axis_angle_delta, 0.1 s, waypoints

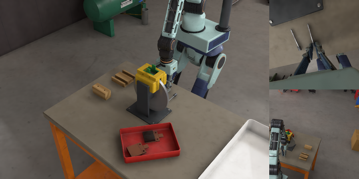R 410 151 823, -6 0 -100, 9 -100 0, 12. Camera 1369 983 1839, -51 -58 -63, -74 67 -2

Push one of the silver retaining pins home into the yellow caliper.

position: 0.2 0.2 6.9; rotation: 0.07 -0.16 0.98 0.7; gripper: 0.0
